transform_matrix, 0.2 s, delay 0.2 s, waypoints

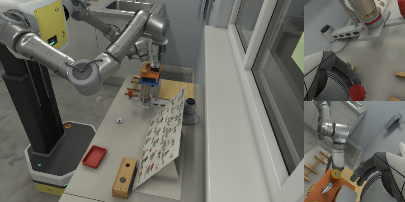R 642 -3 325, 0 0 -100, -1 100 0, 57, tips 13 14 134, 25 88 135, 6 88 135, -10 44 71. L 576 191 55, 0 -1 -100, -77 64 0, 29, tips 15 -27 134, 26 -71 135, 7 -72 135, -11 -47 60. Base. Camera 779 -954 816, -12 78 -61, 98 19 5
right matrix: -1.000 -0.006 0.003 0.642 -0.006 1.000 -0.002 -0.003 -0.003 -0.002 -1.000 0.325; gripper: 0.057; thumb: 0.013 0.014 0.134; index: 0.025 0.088 0.135; middle: 0.006 0.088 0.135; ring: -0.010 0.044 0.071
left matrix: -0.640 -0.768 -0.001 0.576 -0.768 0.640 -0.005 0.191 0.005 -0.003 -1.000 0.055; gripper: 0.029; thumb: 0.015 -0.027 0.134; index: 0.026 -0.071 0.135; middle: 0.007 -0.072 0.135; ring: -0.011 -0.047 0.060
base: 0.000 0.000 0.000

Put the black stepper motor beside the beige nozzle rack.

right matrix: -1.000 0.002 -0.006 0.641 0.002 1.000 0.000 -0.004 0.006 0.000 -1.000 0.295; gripper: 0.056; thumb: 0.013 0.016 0.134; index: 0.025 0.086 0.135; middle: 0.006 0.086 0.135
left matrix: -0.640 -0.768 -0.001 0.576 -0.768 0.640 -0.005 0.191 0.005 -0.002 -1.000 0.030; gripper: 0.014; thumb: 0.014 -0.055 0.125; index: 0.024 -0.056 0.130; middle: 0.006 -0.060 0.130; ring: -0.011 -0.046 0.060
base: 0.000 0.000 0.001
